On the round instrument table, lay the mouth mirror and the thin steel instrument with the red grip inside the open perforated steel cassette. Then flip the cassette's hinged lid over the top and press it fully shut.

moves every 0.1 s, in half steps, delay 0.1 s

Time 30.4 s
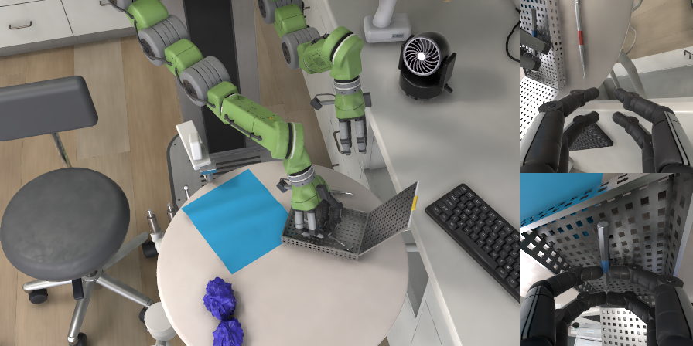C553 R524829460533586461560513579005t518489631i518510631m482506630r482494630e454786544 L544812510514591462515536592018t518517647i518483646m482483646r482517646e514804589

Rt500501499i500498499m500499499r500501499
Rt500501500i500499500m500499500r500501500
Rt500499500i500501500m500501500r500499500
Rt500498500i500502500m500502500r500498500
Rt500497500i500502500m500503500r500497500
Rt500497500i500503500m500503500r500497500
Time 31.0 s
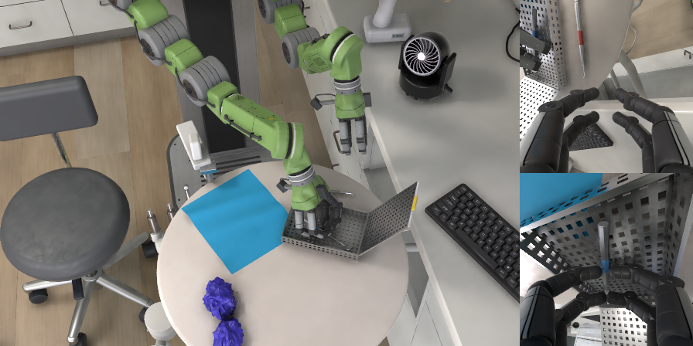C553 R524829460533586461560513579008t518488631i518512631m482508631r482492631e454786544 L544812510514591462515536592018t518517647i518483646m482483646r482517646e514804589

Rm500506500r500494500
hold
Rt500500499
hold
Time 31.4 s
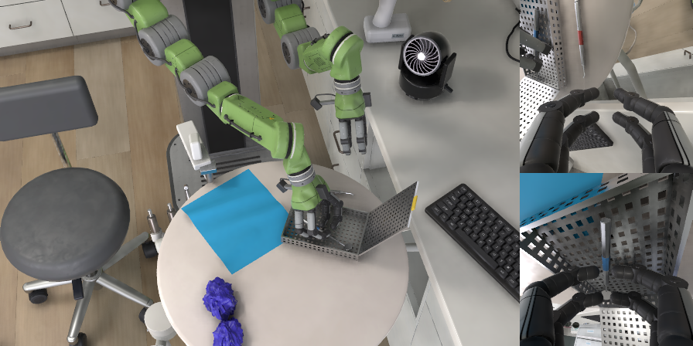C553 R524829460533586461560513579013t518485631i518514631m482513630r482487630e454786544 L544812510514591462515536592018t518517647i518483646m482483646r482517646e514804589

R498494501
R498488501
R496472501
R494450502
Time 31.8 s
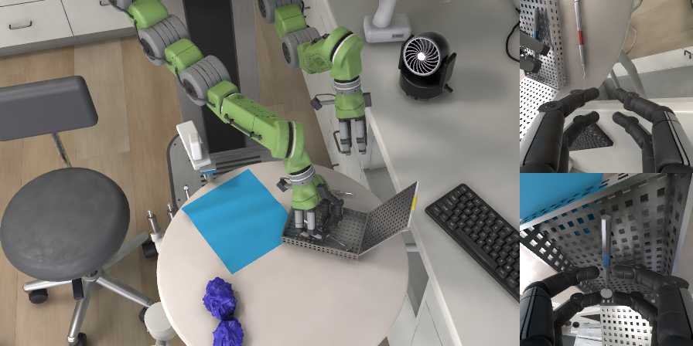C553 R524828460533586461559512579013t518485630i518514631m482514631r482486631e454786544 L544812510514591462515536592018t518517647i518483646m482483646r482517646e514804589

R481430502
R464420502
R444420502
R426426501
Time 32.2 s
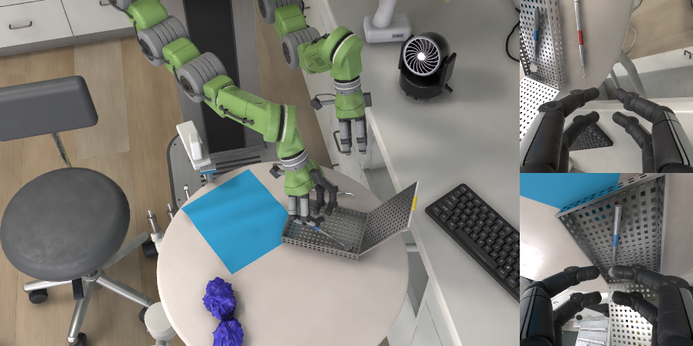C553 R519813460534586461560513579013t518485630i518514631m482514631r482486631e453782543 L544812510514591462515536592018t518517647i518483646m482483646r482517646e514804589

R407438500500500503500 L489498496503500500500
R397454500 L479500486510502503500
R392476499500500503500 L465502471518504507500
R387496500 L452506456526504508500
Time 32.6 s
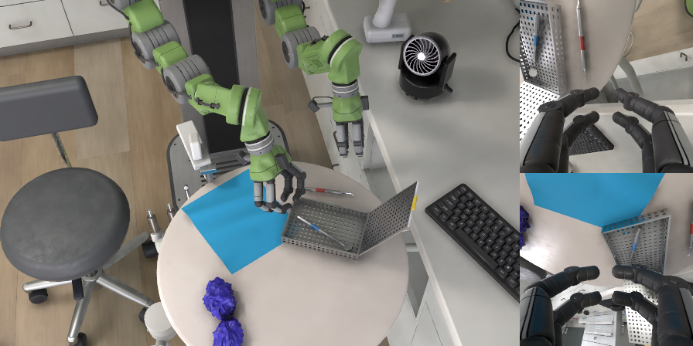C553 R500801460533585460559514579013t518485630i518514631m482514631r482486631e444784543 L541812508512594467515531594018t518517647i518483646m482483646r482517646e514802587

R389516499500500503500 L443508448530504510500
R396530498 L439508446531502511500
R416534501 L443508451528502511500
R441528502 L451510459523502510500
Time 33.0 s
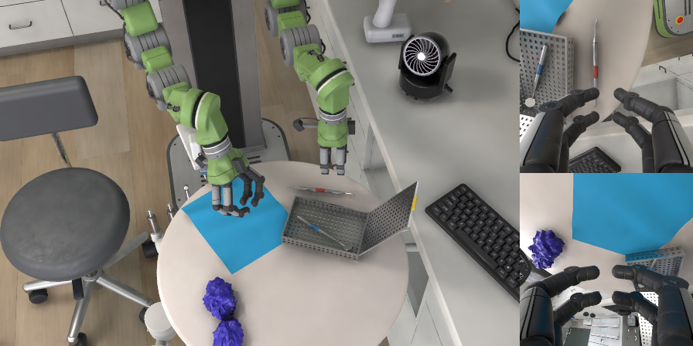C553 R478805460533585459559515579013t518485630i518514631m482514631r482486631e432792545 L529815497504599489516510598018t518517647i518483646m482483646r482517646e513788574

R467518503 L467512473516500508500
R487506502500500503500 L483512488508500504500
L493508498
hold
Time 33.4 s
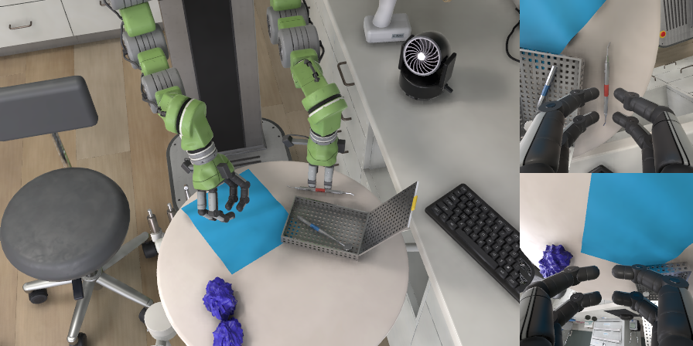C553 R471808460532586459559516579013t518485630i518514631m482514631r482486631e428796546 L523818492500600501516499599018t518517647i518483646m482483646r482517646e512779564

hold
hold
R498500501
L500500503
hold
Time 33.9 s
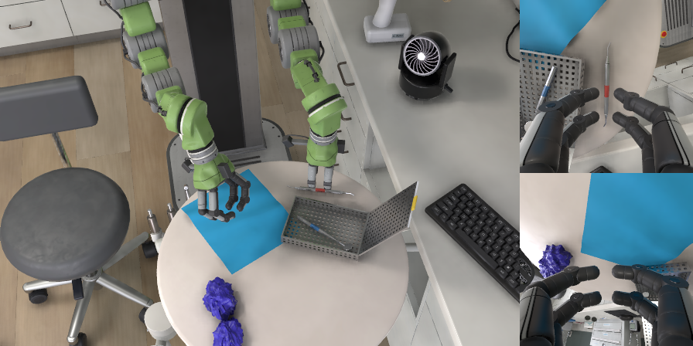C553 R472808460531586459559516579013t518485630i518514631m482514631r482486631e428795546 L523818492500600500516500599018t518517647i518483646m482483646r482517646e512780564

R500500503
hold
Re498482504 Le500486500
hold
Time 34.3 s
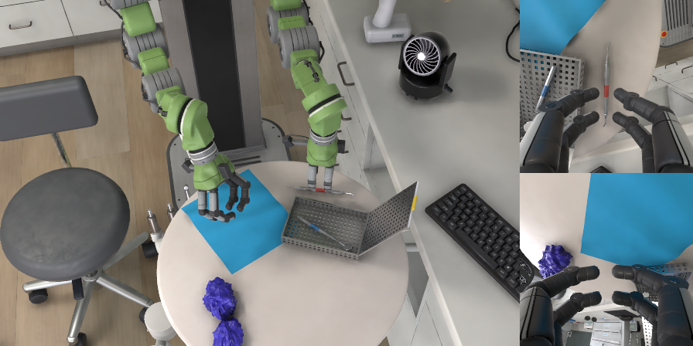C553 R472808460531586459559516579013t518485630i518514631m482514631r482486631e428796546 L523818492500600500516500599018t518517647i518483646m482483646r482517646e512780564

hold
Re500490500 L497506502
L497514502500498500500
L497524502
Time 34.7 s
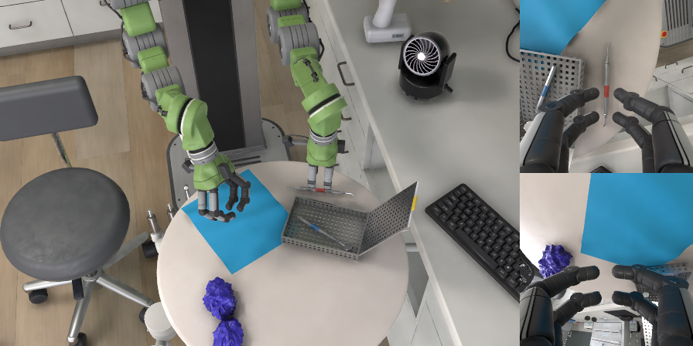C553 R472808460531586459559516579013t518485630i518514631m482514631r482486631e428795547 L523818492500600500516500599018t518517647i518483646m482483646r482517646e511779565

L496530501500498500500
L497532502
L498530504
L500524503
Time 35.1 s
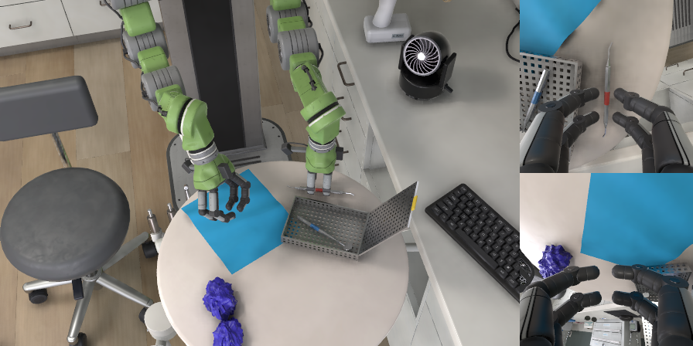C553 R472809460531586459559516579013t518485630i518514631m482514631r482486631e428795547 L522825492500600501515500599018t518517647i518483646m482483646r482517646e511783565

L500518503
L498512501
L498506501
hold
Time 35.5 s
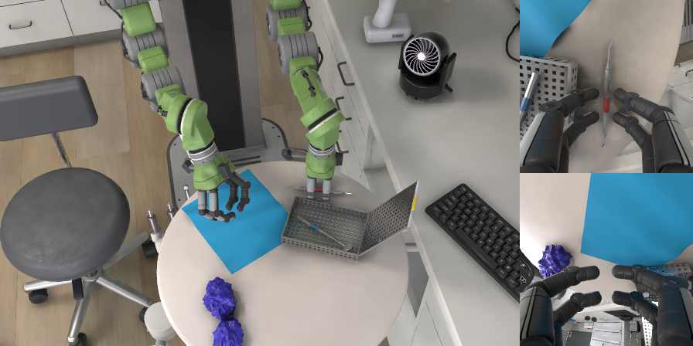C553 R472808460531586459559516579013t518485630i518514631m482514631r482486631e428795547 L522829492500600500515500599018t518517647i518483646m482483646r482517646e511786566

Li500500501
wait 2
Lt500495500i500505500m500504500r500496500
hold
Lt500495500i500505500m500504500r500496500
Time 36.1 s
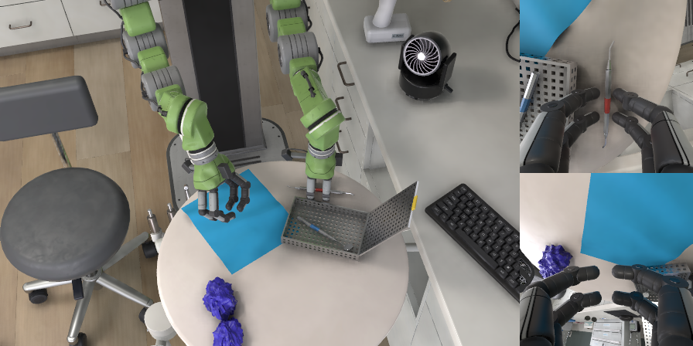C553 R472809460531586459559516579013t518485630i518514631m482514631r482486631e428795547 L522829492500600500515500599013t518514647i518485647m482484646r482515646e511786566

Lt500495500i500505500m500504500r500496500
Lt500495500i500505500m500504500r500496500
Lt500500499i500501500m500504500r500496500
Lt500501499i500500499m500499500r500498500
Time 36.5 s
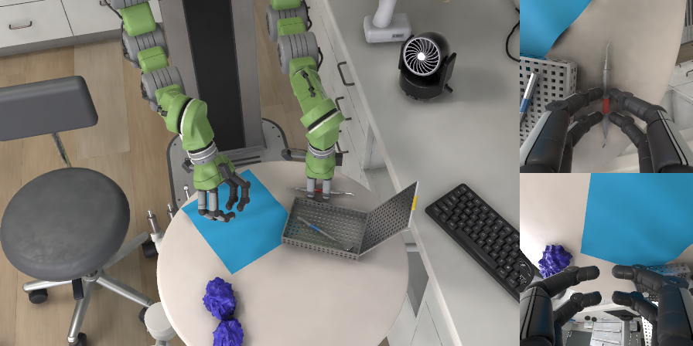C553 R472808460531586459559516579013t518485630i518514631m482514631r482486631e428795547 L522829492500600500515500599006t518510647i518488647m482488647r482511647e511786566

Lt500495498i500507497m500504498r500496498
Lt500490497i500511496m500509496r500491496
Lt500489496i500515494m500514494r500487494
L500498503
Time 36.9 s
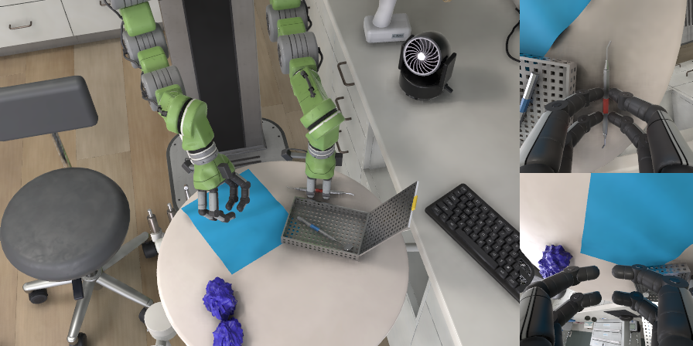C553 R472809460531586459559516579013t518485630i518514631m482514631r482486631e428795547 L522830492500600500515500599004t518509646i518489646m482489646r482510646e511786566

L500494503
L500486503m500512495
L498476501
L498460501
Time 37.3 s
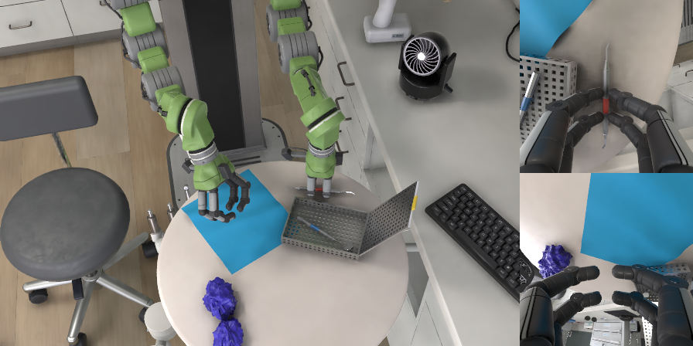C553 R472809460531586459559516579013t518485630i518514631m482514631r482486631e428795547 L522828492500600500515500599004t518509646i518489646m482490646r482510646e511786566

L498446501
L501442494500504500500
L503448480500512500500
L505464464500520500500
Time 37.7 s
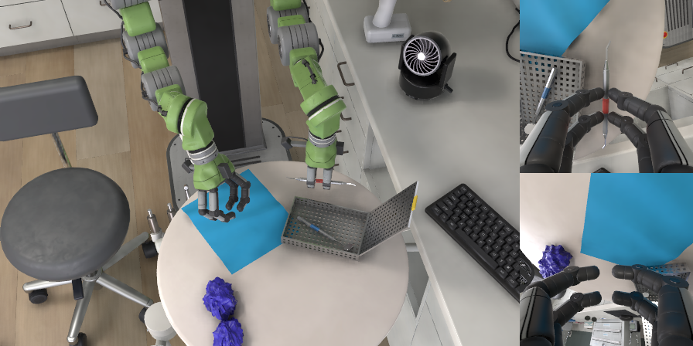C553 R472808460531586459559516579013t518485630i518514631m482514631r482486631e428795547 L523817491500600500517500599004t518509646i518489646m482490646r482510646e511778564

L506482448500528500500
Re502492499 L507496440499532498500e507498437
L507500437497536500500
L505502441497534500500
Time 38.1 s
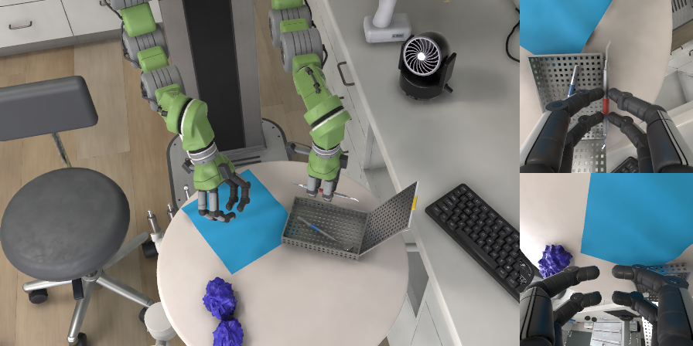C553 R472809460531586459559516579013t518485630i518514631m482514631r482486631e428794547 L524814479500600501537499593004t518509646i518489646m482490646r482510646e513773554

L507506450497528500500
R500498503 L503512465497520500500
L502512483497510500500
L501508494496504498500
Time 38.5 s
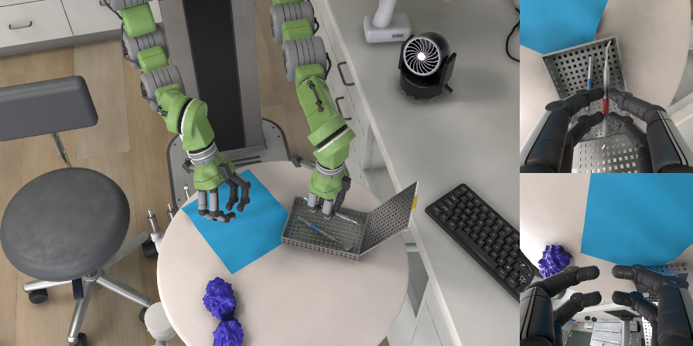C553 R472809460531586459559516579013t518485630i518514631m482514631r482486631e428794547 L525816469500600502554499584004t518509646i518489646m482490646r482510646e514770543

L500504500
hold
hold
hold
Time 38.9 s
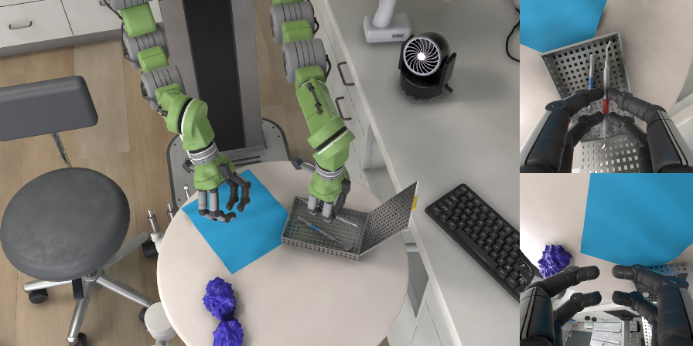C553 R472808460531586459559516579013t518485630i518514631m482514631r482486631e428794547 L525817468500600500554500584004t518509646i518489646m482490646r482510646e514771543

L498506504
L498514504
L496526505
L498534504t500490495r500489495
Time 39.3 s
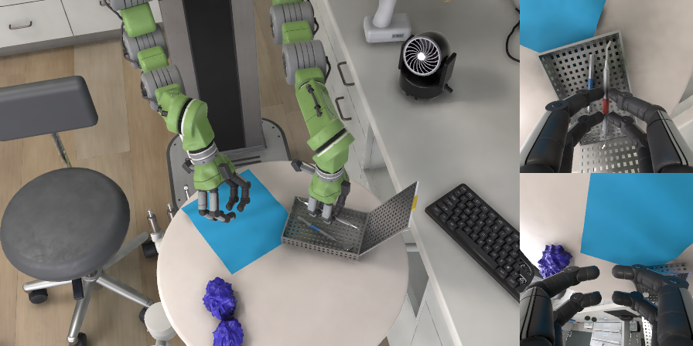C553 R472809460531586459559516579013t518485630i518514631m482514631r482486631e428794547 L525819468500600500554500584004t518509646i518489646m482490646r482510646e514772543

L498536504500498500500
L500530503
L498522504
L498510504
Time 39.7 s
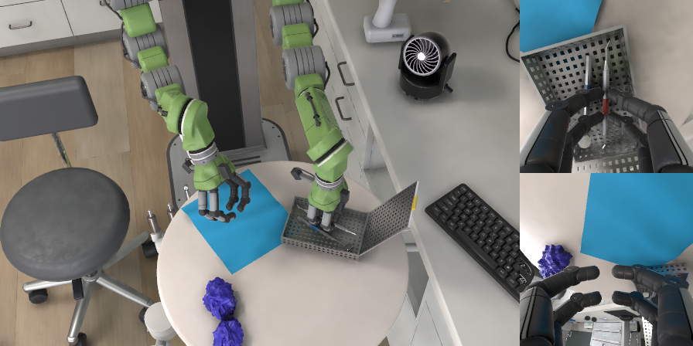C553 R472809460531586459559516579013t518485630i518514631m482514631r482486631e428794547 L525827468500600500554500584004t518509646i518489646m482490646r482510646e514777544

L498502504
hold
L500498503
hold
Lt500492497i500511496m500509497r500492497
Lt500497499i500504499m500503499r500497499
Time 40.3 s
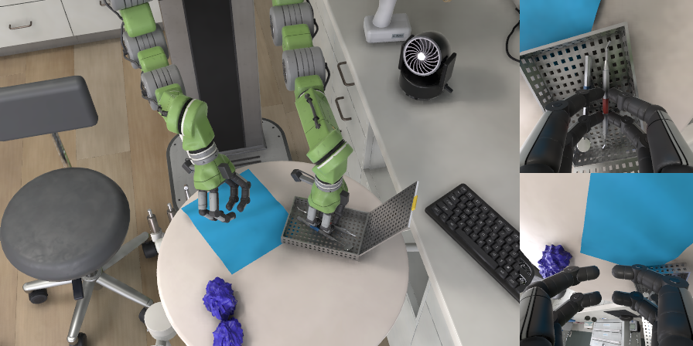C553 R472809460531586459559516579013t518485630i518514631m482514631r482486631e428794547 L525828468500600500554500584004t518509646i518489646m482490646r482510646e514778544

Lt500501500i500499500m500499500r500501500
Lt500501500m500499500r500501500
Lt500502500i500498500m500498500r500502500
Lt500502500r500502500
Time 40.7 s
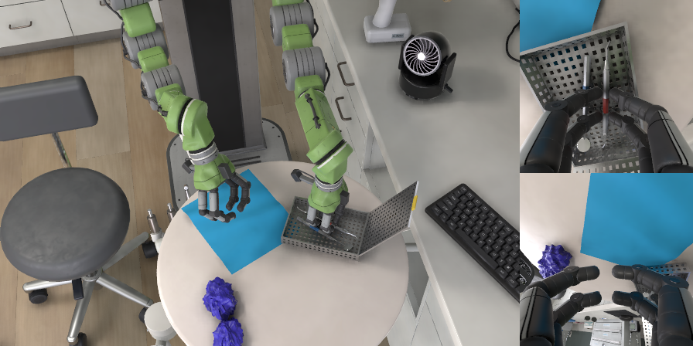C553 R472809460531586459559516579013t518485630i518514631m482514631r482486631e428794547 L525828468500600500554500584007t518511647i518487647m482488646r482511646e514778544

Li500498500
hold
hold
L498492504t500501500
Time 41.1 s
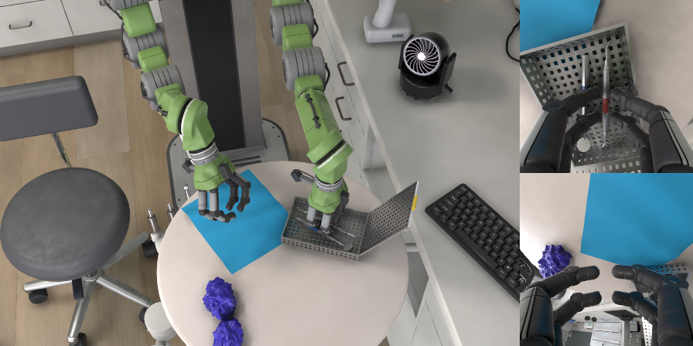C553 R472809460531586459559516579013t518485630i518514631m482514631r482486631e428794547 L525828468500600500554500584011t518512647i518486647m482487646r482513646e514778544

L498480504
L500462503498500501500r500501500
L504446505497500502500t500501500
L517438510494498505500m500499500
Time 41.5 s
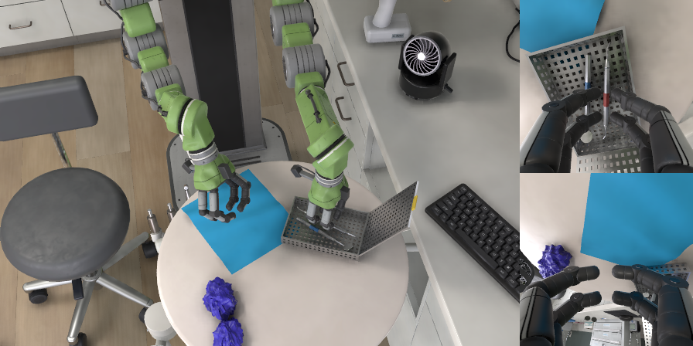C553 R472809460531586459559516579013t518485630i518514631m482514631r482486631e428794547 L525823468500600499554501584012t518513647i518485647m482487646r482513646e514776544

L532436513486494508500
Re500496497 L549444515478490514500e538510527
R502496503 L562450519472488516500e548522534
R515490506504498502500 L566454520470488517500e549526538
